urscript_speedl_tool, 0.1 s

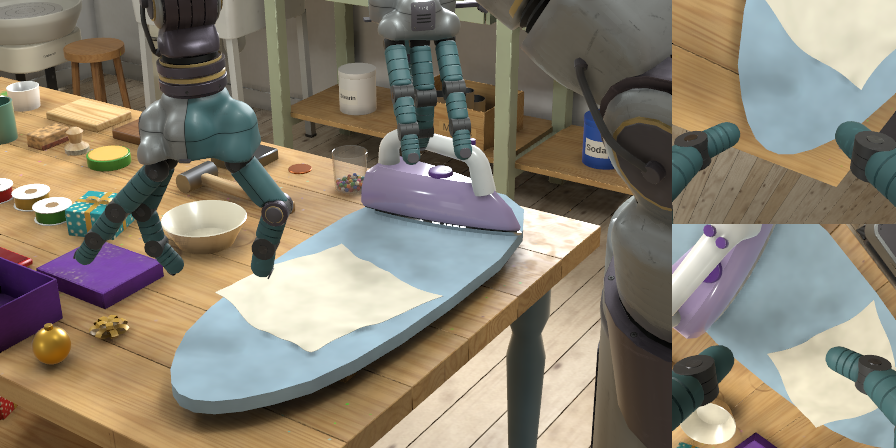R 92 596 1603, -1 100 3, 16 3 -99, 90, tips 0 -64 232, 37 162 208, 0 54 234, -37 162 208. L -188 670 1315, 2 100 -1, 98 -2 -19, 93, tips 0 65 232, 37 -164 207, 0 -56 234, -37 -164 207. Camera 866, -2 43 90, 100 4 0

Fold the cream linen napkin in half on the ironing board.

speedl(in_tool([-0.077, 0.083, 0.044, -0.01, -0.03, -0.48]), a=5) # right
rq_move(137) # right
set_thumb([0.000, 0.024, -0.001]) # right
set_index([0.000, 0.000, 0.000]) # right
set_middle([0.000, 0.000, 0.000]) # right
set_ring([0.000, 0.000, 0.000]) # right
speedl(in_tool([0.065, 0.018, -0.004, -0.01, -0.01, 0.67]), a=5) # left
rq_move(141) # left
set_thumb([0.000, 0.025, 0.005]) # left
set_index([0.000, -0.037, -0.028]) # left
set_middle([0.000, -0.104, 0.015]) # left
set_ring([0.000, -0.037, -0.028]) # left
